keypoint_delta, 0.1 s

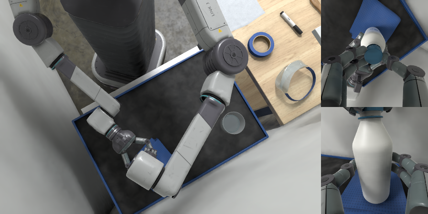R -47 1012 -71, 76 3 -65, -65 1 -76, 55, tips 0 -37 145, 12 35 147, -12 35 146. L -45 919 -74, -3 100 -3, -33 -4 -94, 23, tips 0 20 144, 12 -21 145, -12 -18 145. Camera 1112, 0 99 13, 100 0 0

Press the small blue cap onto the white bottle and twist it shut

R500500500489500489509499512t500528493i500477495m500477495 L500507500497500519507499479t500477490i500522492m500515495
